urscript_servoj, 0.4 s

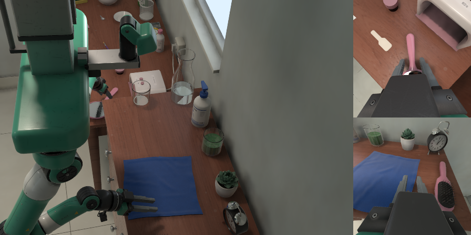R joints -24 -40 141 -20 -43 22, 268 -140 1021, 86 13 -50, 15 -99 0, 25. L joints 79 16 62 14 -53 -31, 128 624 803, 27 38 -88, 82 -58 0, 42. Torso joints 388. Base. Camera 141 -1002 2420, 14 66 -74, 99 -14 7
servoj([-0.4239, -0.7053, 2.4644, -0.3423, -0.7574, 0.3924]) # right
rq_move(175) # right
servoj([1.3835, 0.2767, 1.0774, 0.2463, -0.9177, -0.5330]) # left
rq_move(122) # left
set_torso([0.388])
set_base([0.000, 0.000, 0.0000])

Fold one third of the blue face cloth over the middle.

servoj([-0.4233, -0.7046, 2.4803, -0.3354, -0.7727, 0.3834]) # right
servoj([1.3843, 0.2686, 1.1152, 0.2423, -0.9463, -0.5257]) # left
set_torso([0.389])
